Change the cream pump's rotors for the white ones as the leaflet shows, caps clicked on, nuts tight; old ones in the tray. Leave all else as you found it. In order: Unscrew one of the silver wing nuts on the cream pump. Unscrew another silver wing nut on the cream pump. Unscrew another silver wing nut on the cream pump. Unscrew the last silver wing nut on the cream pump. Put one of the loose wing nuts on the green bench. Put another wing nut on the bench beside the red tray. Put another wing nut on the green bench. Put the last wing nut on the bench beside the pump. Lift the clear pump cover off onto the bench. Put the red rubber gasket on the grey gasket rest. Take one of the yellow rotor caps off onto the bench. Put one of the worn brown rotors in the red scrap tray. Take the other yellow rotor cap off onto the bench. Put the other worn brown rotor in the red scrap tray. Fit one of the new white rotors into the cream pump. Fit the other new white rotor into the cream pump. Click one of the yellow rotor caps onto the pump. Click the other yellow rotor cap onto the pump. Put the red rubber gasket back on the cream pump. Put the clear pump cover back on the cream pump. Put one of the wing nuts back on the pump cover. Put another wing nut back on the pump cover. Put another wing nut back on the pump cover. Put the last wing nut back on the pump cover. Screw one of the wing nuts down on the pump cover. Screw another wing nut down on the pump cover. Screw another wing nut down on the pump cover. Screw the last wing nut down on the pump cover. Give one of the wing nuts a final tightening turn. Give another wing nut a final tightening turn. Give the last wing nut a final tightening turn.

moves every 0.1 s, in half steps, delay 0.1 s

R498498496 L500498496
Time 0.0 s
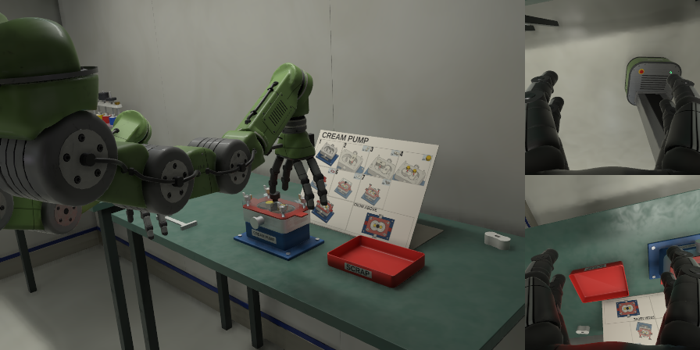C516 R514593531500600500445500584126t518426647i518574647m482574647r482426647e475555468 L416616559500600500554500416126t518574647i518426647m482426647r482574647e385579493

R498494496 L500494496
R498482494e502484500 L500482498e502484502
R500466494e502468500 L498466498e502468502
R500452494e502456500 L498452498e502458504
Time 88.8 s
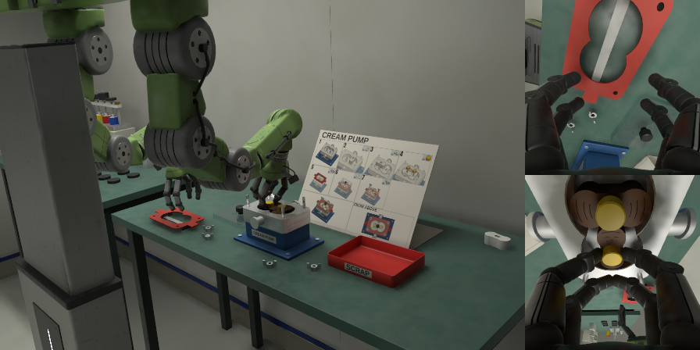C516 R494620602474593527427500431017t518483646i518516646m482505642r482495642e474570516 L428630643509600502541495591078t519550646i518456646m482456646r482544646e395570570

R498488498 L529470488495464490500t500492500i500512500m500512500r500488500
R498486498 L529470488497464490500t500492500i500512500m500512500r500488500
R498480500 L527472484495466490500t500491500i500510500m500506500r500490500
R498474498 L527472484497466490500t500488500i500505500m500505500r500495500
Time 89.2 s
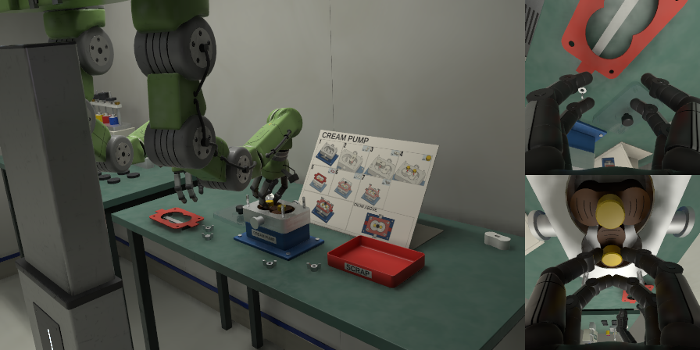C516 R494619602474593527427500431017t519484646i518516646m482505642r482495642e474570516 L435624641515599502515496599054t519540646i518470647m482470646r482531647e395570569

R498474498t500521491i500472486m500484492r500516492 L529472486497464490500t500488500i500503500m500504500r500496500
R500474500t500514494i500481492m500493497r500507497 L531472486497464490500t500499500i500504500r500496500
R502476500t500507497i500491496m500502501r500498501 L529474488499468490500t500493498i500515496m500516496r500484496
R502484498t500504498i500495498m500506502r500495502 L518484491500480494500t500496500i500501500m500501500r500499500
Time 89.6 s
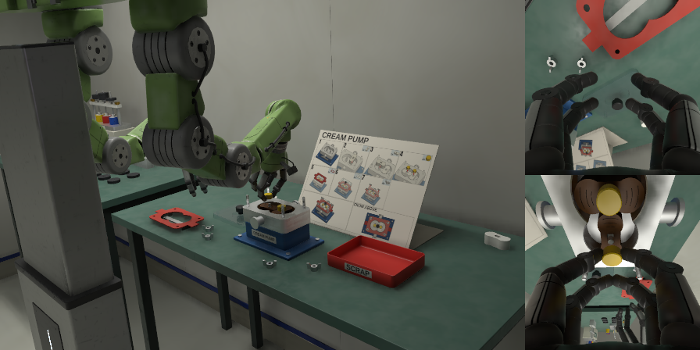C516 R493613602474593527427500431018t518483646i518517646m482506642r482494642e474568517 L442617639522597506486497599037t519530646i518478646m482477646r482522646e395571567

Rt500504499m500506502r500494502 Lt500492499i500506498m500507498r500494498
Rt500504499i500494498m500505502r500495502 Lt500499501i500493502m500493502r500508502
Rm500502501r500498501
R500498496 L500496498500498498500
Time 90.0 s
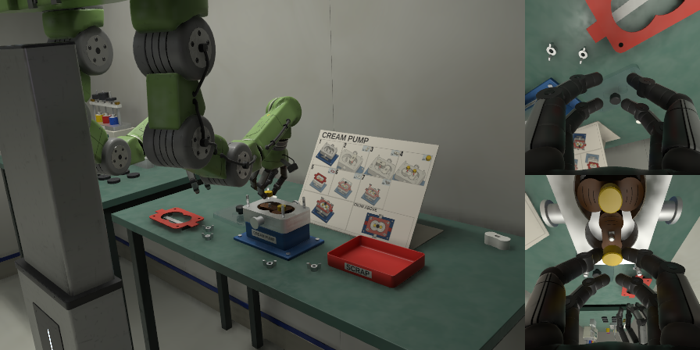C516 R493612602474593527427500431020t518482647i518518646m482512645r482488645e474568517 L443617638522597506482498598031t519525646i518477646m482477646r482523646e395571566

R511494485 L512488493502486496500
R526488471 L523478489502472492500
R541484452 L529472484501464490500i500499500
R555480439 L529470484502464492500
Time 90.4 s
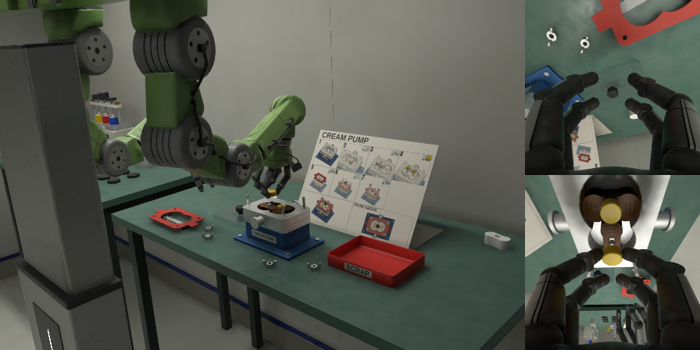C516 R497610598474593527427500431020t518482647i518518646m482512645r482488645e475568516 L446614637525596510469498595034t519525646i518475647m482475647r482525647e394571565

R562482430 L529472484504464492500
R566488426t500506498i500492497m500498499r500502499 L529472484503464490500
R564508428t500507498i500491497m500497499r500503499 L525474485503466490500
R562528432t500508497i500489496m500496498r500504498 L521478485504470492500
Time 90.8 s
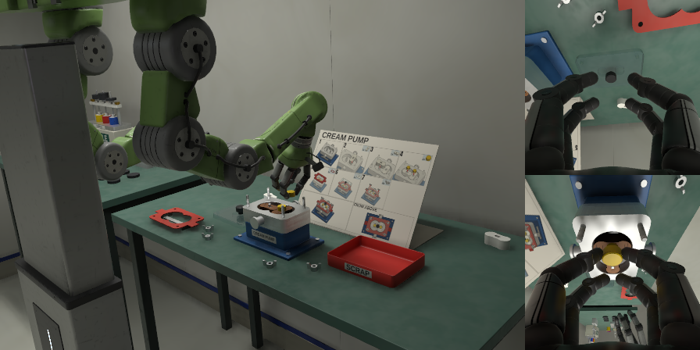C516 R511608584474593528427500432019t518483647i518518646m482511644r482489644e477567510 L453608634528594519444499583035t519525647i518475647m482475647r482525647e393572562

R555552439t500509497i500488496m500496498r500504498 L517484489504476494500
R545568447t500505498i500493498m500501500r500499500 L514486493502484496500
R536582460t500506498i501492498m500501501r500498501 L508492496500492498500
R526588471i501490497m500501501r500499501
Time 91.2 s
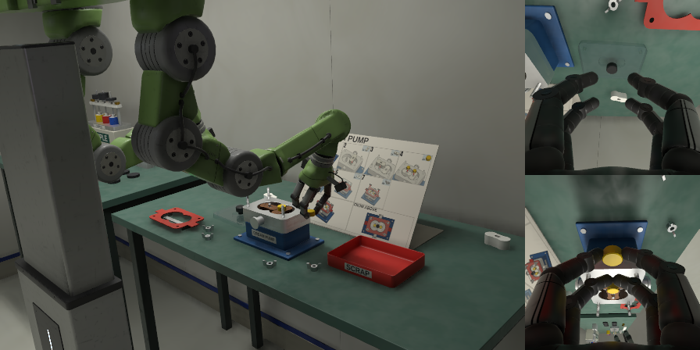C516 R522620572474592527427500431019t518483646i518518646m482508643r482492643e479569505 L456604632528593526432500573035t519525647i518475647m482475647r482525647e392573561

R521586477t500507498i501489497m500498500r500502500
R517580479t500508497i501488496m500497499r500503499
R511562485m500498499
R504546494t500507498i501490497m500501500r500499500
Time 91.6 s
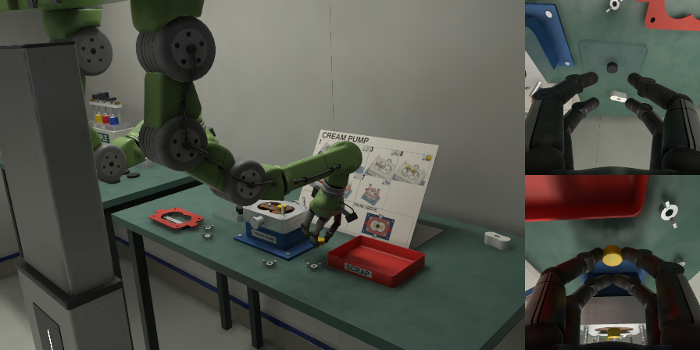C516 R527639567473593527427499431018t518483646i518518646m482507643r482492643e481574504 L456604632527593526432500573035t519525647i518475647m482475647r482525647e392573561

R500532498t500506498i501491497
R500524500t500504499i500494498
R500512500t500502499i500498499m500499500r500501500
Rt500500499i500501500m500499500r500501500
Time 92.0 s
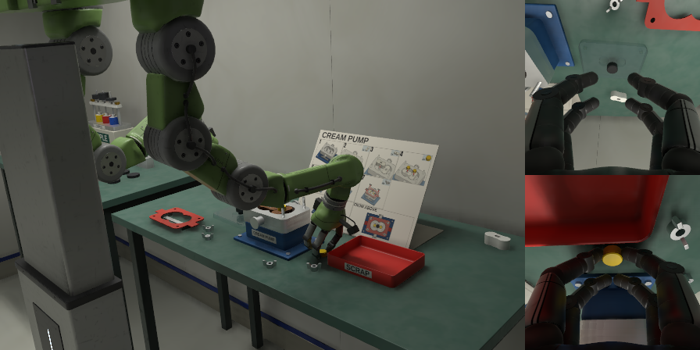C516 R527645567474593527427500431019t518483647i518518647m482508643r482491643e482576504 L456604632527593526432500573035t519525647i518475647m482475647r482525647e392573561

R498500498t500499500i500501500m500501500r500499500
Rt500498500i500502500m500502500r500498500
Rt500498500i500502500m500503500r500497500 L498498498
Rt500494500i500506500m500509501r500491501
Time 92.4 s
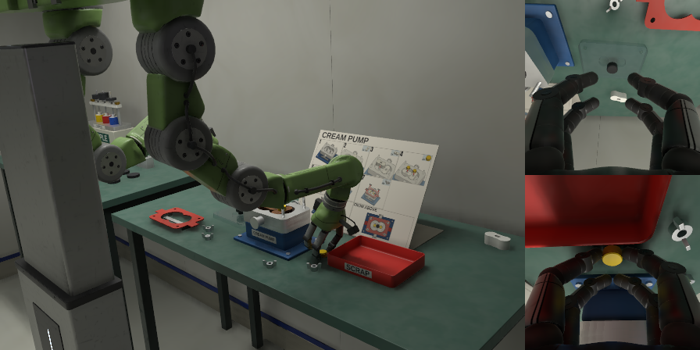C516 R527645567474593527427500431023t518481647i518519646m482509643r482490643e481576504 L456604632527593526432500573035t519525647i518475647m482475647r482525647e392573561

Rt500491500i500510500m500513502r500487502
Rt500493500i500510500m500513502r500487502
Rt500495500i500509500m500509502r500491502
Rt500499500m500506501
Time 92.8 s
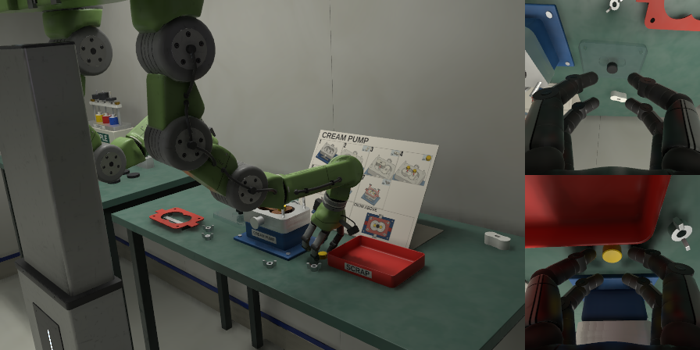C516 R527645567474593527427500431039t518473647i518528646m482521645r482478645e481576504 L456604632527593526432500573035t519525647i518475647m482475647r482525647e392573561

R498492498t500501500m500503501r500497501
R498482498t500501500i500501501
R498472500t500504499i500494499m500495499r500504499
R498466500t500507498i500488498m500489497r500511497
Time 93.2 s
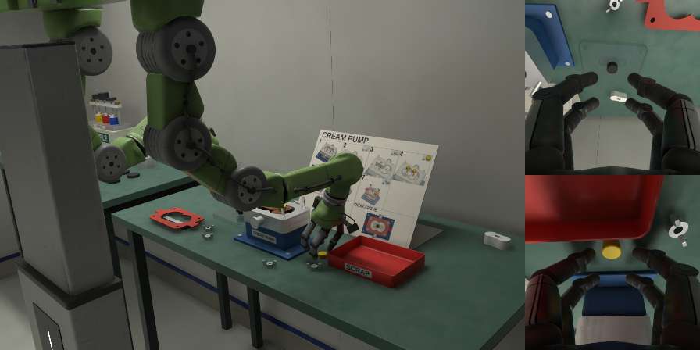C516 R527642567474593527427500432041t518473646i518531647m482525646r482475646e481576504 L456604632527593526432500573035t519525647i518475647m482475647r482525647e392573561

R494458504t500502500i500496500m500500501r500500501
R488454509m500501501r500499501
R483440515i500501501m500506502r500494502
R479426519
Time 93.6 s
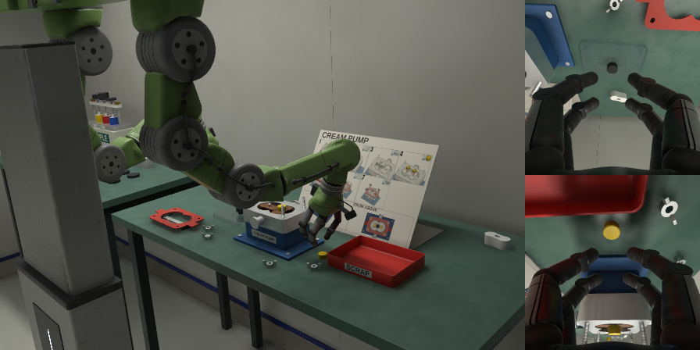C516 R526633568475593527427500432034t518476646i518526646m482522646r482478646e480575504 L456604632527593526432500573035t519525647i518475647m482475647r482525647e392573561

R475414523r500498500
R469412528500500502500
R462418538
R454430547502500502500
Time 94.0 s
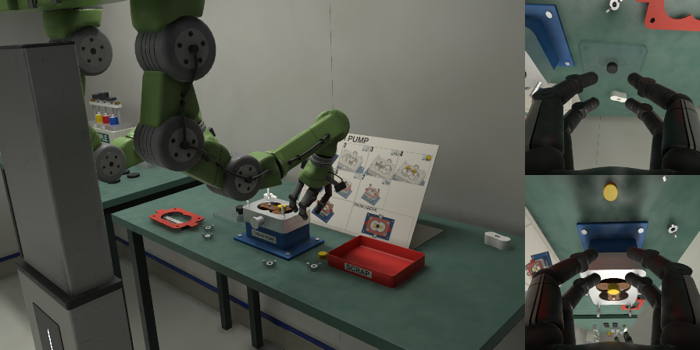C516 R519614575475593527427500432033t518476646i518525646m482524647r482476646e479570506 L456604632527593526432500573035t519525647i518475647m482475647r482525647e392573561

R445452557
R437474566502498504500
R434498568
R434516566502500502500
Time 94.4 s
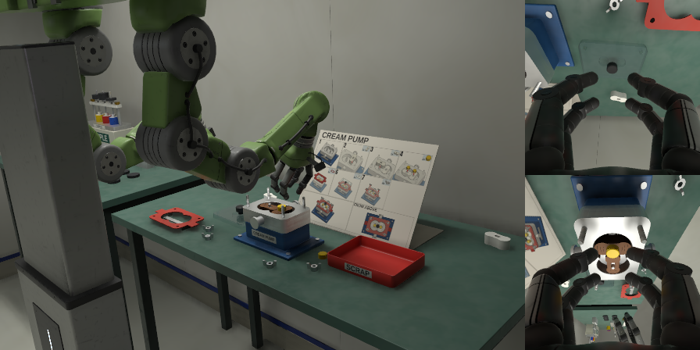C516 R506607589473592528427500431033t518476646i518525646m482524647r482476646e477569511 L456604632527593526432500573035t519525647i518475647m482475647r482525647e392573561

R439524559
R447524553502500502500
R460522538
R473518525
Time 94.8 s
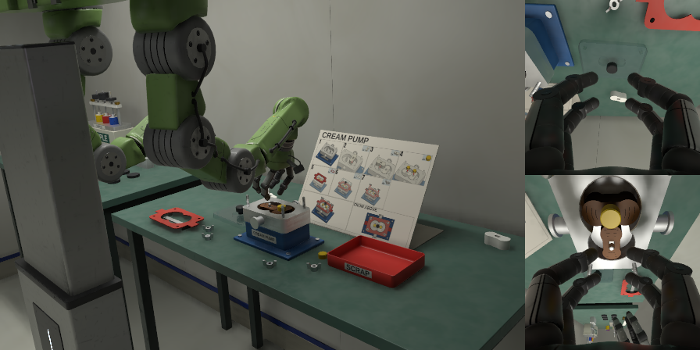C516 R496612600472592528428499431033t518476646i518525646m482524647r482476646e476571515 L456604632527593526432500573035t519525647i518475647m482475647r482525647e392573561

R489510511
R496502502
Re500520500
R500500496502500500500
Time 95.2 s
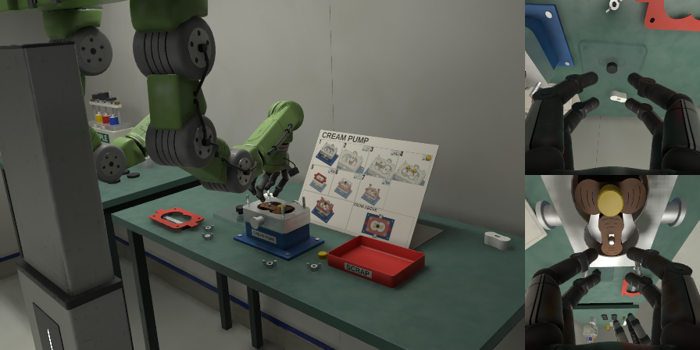C516 R493614602472592529427500431033t518476646i518525646m482524647r482476646e475572517 L456604632527593525432500573035t519525647i518475647m482475647r482525647e392573561

hold
hold
R500510500
R500524500500502500500
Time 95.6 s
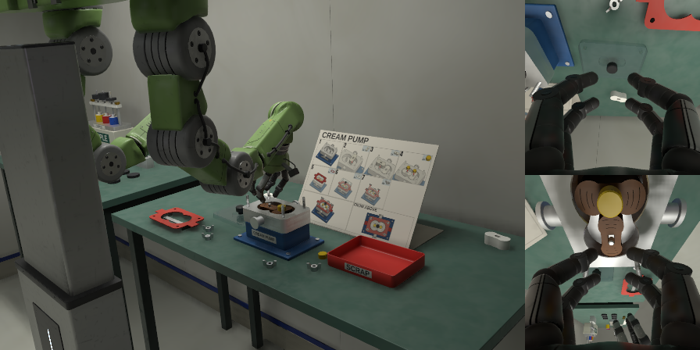C516 R493614602472592529427500431033t518476646i518525646m482524647r482476646e475573517 L456604632527593525432500573035t519525647i518475647m482475647r482525647e392573561

R498532498
R498532498t500502500i500498500m500497500r500502500
R500524498t500504500i500496500m500495500r500505500
R500514498t500504500i500496500m500495500
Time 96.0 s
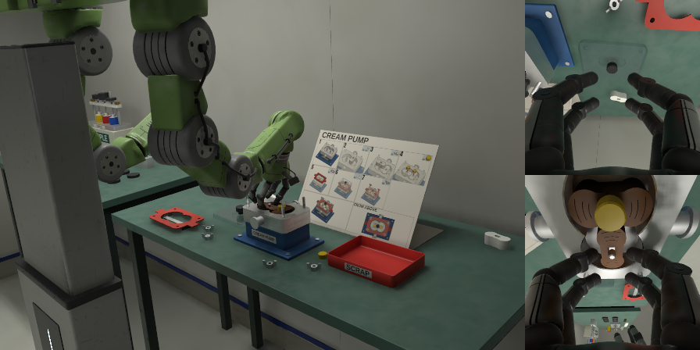C516 R493621602472592529427500432030t518477646i518523646m482522647r482477646e474575516 L456604632527593525432500573035t519525647i518475647m482475647r482525647e392573561

R498506498t500504500i500496500m500495500r500505500
R498504496t500504500i500496500m500496500r500504500
R498504496500500500500t500503499i500496499m500495499r500504499
R500504498t500511496i500485494m500484494r500515494
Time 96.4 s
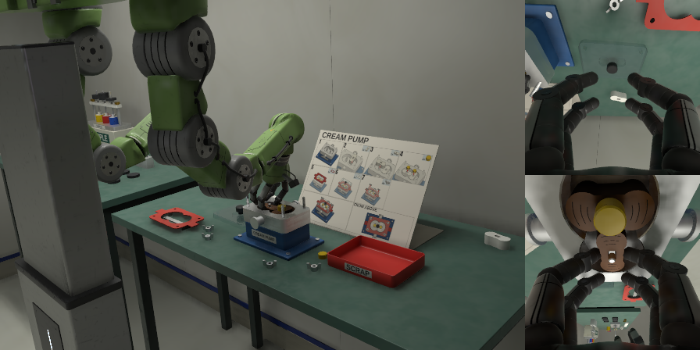C516 R493622602472591530427500432024t518480647i518520646m482518647r482482646e474575516 L456604632527593526432500573035t519525647i518475647m482475647r482525647e392573561

Rt500518492i500475489m500476488r500524488
Rt500516493i500477490m500481491r500519491
R498496496t500516494i500478491m500490496r500510496
R498488496t500514495i500480493m500493498r500507498
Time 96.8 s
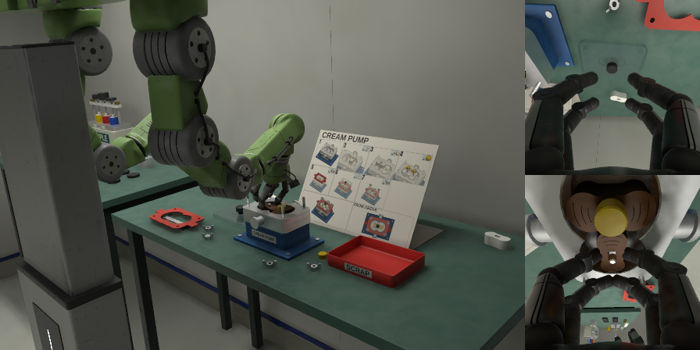C516 R493622602472591529427500432021t518482646i518519646m482506641r482494641e475575516 L456604632527593525432500573035t519525647i518475647m482475647r482525647e392573561

R498476498t500511497i500484495m500497500r500503500
R498466498t500507499i500491498m500503502r500497502
R500458498t500505499i500493498m500505502r500495502
R500456498t500504499i500494499m500505502r500494502
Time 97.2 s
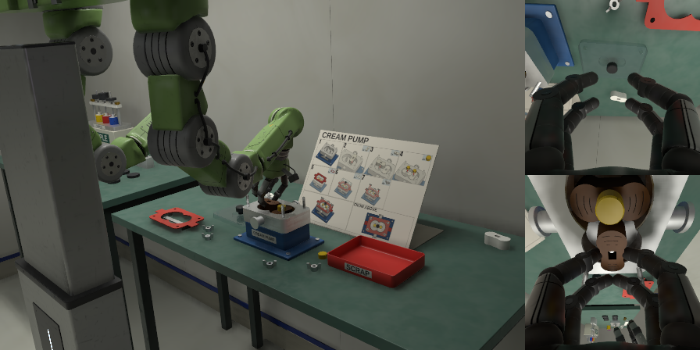C516 R493617602472591530427500432023t518481647i518519646m482507643r482492643e474574516 L456604632527593525432500573035t519525647i518475647m482475647r482525647e392573561

R500462500m500504501
R500474500i500494498m500503501
R500486498
hold
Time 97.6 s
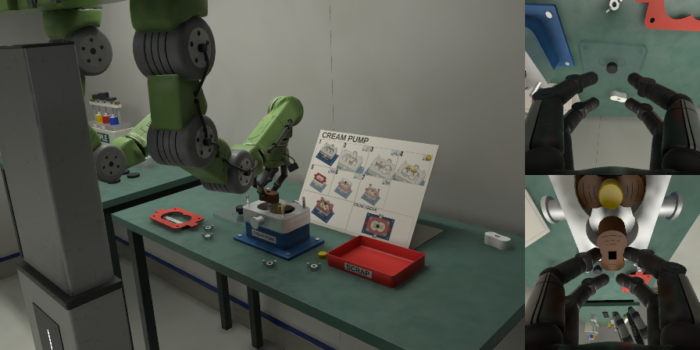C516 R493610603472591530427500432023t518481647i518520647m482512645r482488645e475572517 L456604632527593525432500573035t519525647i518475647m482475647r482525647e392573561

hold
Rt500505498i500493498m500499499r500501500
R502496498
R511486489
R525474479500502500500i500492498m500499500 L502500496
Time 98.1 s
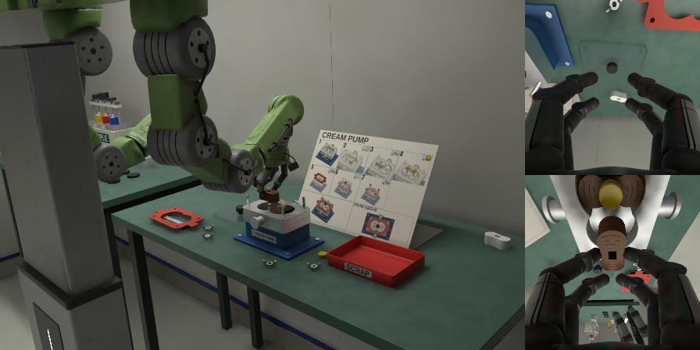C516 R495609602472591529427500432023t518481647i518520647m482511644r482488645e476571517 L456604632527593525432500573035t519525647i518475647m482475647r482525647e392573561

R546470459500506500500t500506498i500491497m500498500r500502499 L515500485
R565472442500506500500i500490497 L534502470
R576474434500506500500e523500481 L556506453e504500502
R582480433500508500500i500491498 L571508442e512500507
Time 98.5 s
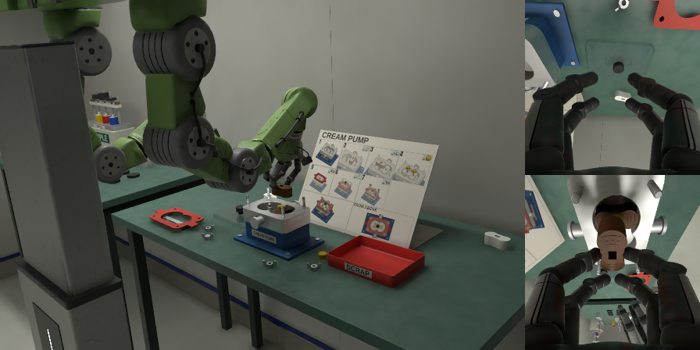C516 R505604593474591531424500435023t518481647i518520647m482510644r482490644e478570514 L461605629527593526432500573035t519525647i518475647m482475647r482525647e393573561

R582492433498508500500 L579506436
R580508431498508500500 L582506433
R578522434500508500500t500505498i500492497m500501500r500499500 L582508433
R576536434498508500500i500493497m500502500 L582506433
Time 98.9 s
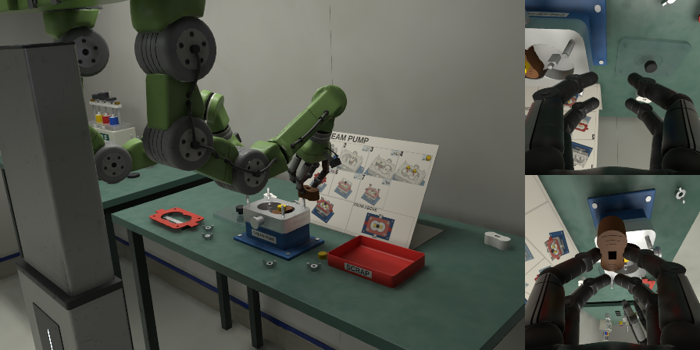C516 R525604577475591533420500440023t518481647i518520647m482510644r482490644e484570509 L481607613527593526431499573035t519525647i518475647m482475647r482525647e399574564

R577542436498508500500r500498501 L582508433
R577542436500508498500m500501500r500499500 L581510435
R577542436500508498500t500507498i500490497m500497499r500502499 L577514440
R574542434498508498500t500508497i500488496m500496498r500504498 L569514444
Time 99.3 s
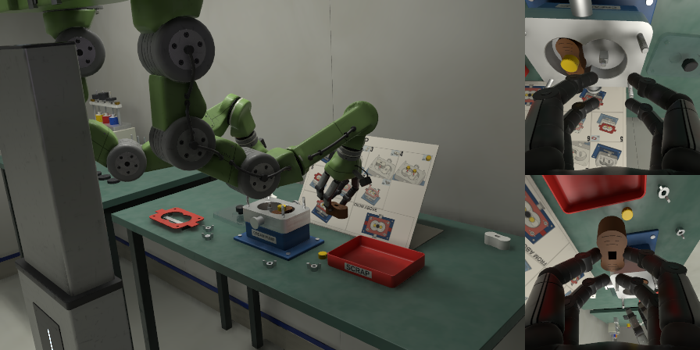C516 R540612565476591534417500444023t518481646i518520646m482511644r482489644e488571506 L497609601527593526431499573035t519525647i518475647m482475647r482525647e407574565

R574542434498508498500m500496499r500504499 L554512457
R575542436500510498500t500509497i500487496m500497499r500503499 L534510470
R571540440500508498500r500502500 L515504485
R563536446500508498500
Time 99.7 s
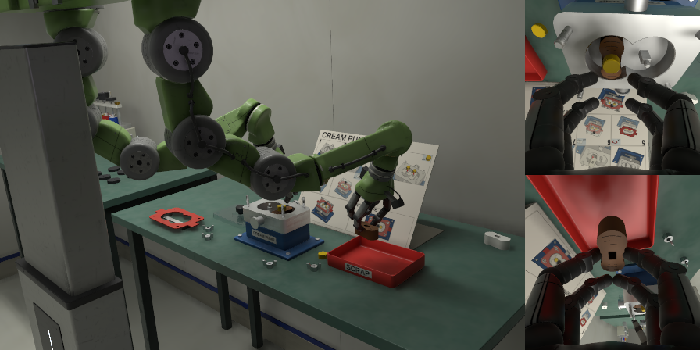C516 R557622551478591535414499449022t518481646i518519646m482507643r482492643e497570503 L507612593527593526432499573035t519525647i518475647m482475647r482525647e416573564

R548526459t500508498i500489497m500500501r500500501
R531516472498504496500t500507498i500490497m500501501 L496500502
R515506485m500502501r500499501
Rt500504499i500493498m500504501r500496501
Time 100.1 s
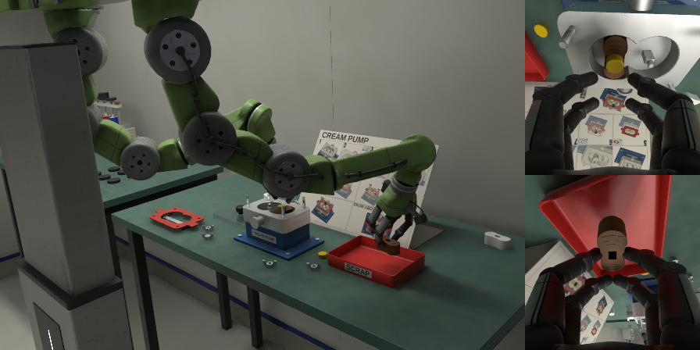C516 R567628543480591536412499452023t518481647i518520647m482508644r482492644e504569500 L508612592527593526432500573035t519525647i518475647m482475647r482525647e417573564

Ri500494498m500504501r500495501
Rt500504499m500504501
Ri500495499r500497501
Ri500494498r500499500
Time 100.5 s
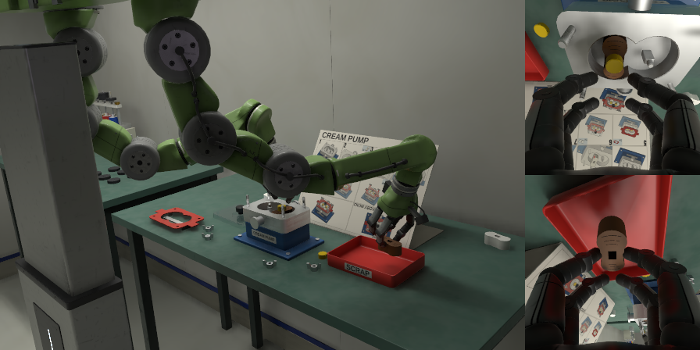C516 R567628543481592535412500452023t518481647i518520647m482512645r482487645e504569500 L508612593527593526432500573035t519525647i518475647m482475647r482525647e417573564

R496496502 L496500500
L494500502
hold
L496498500
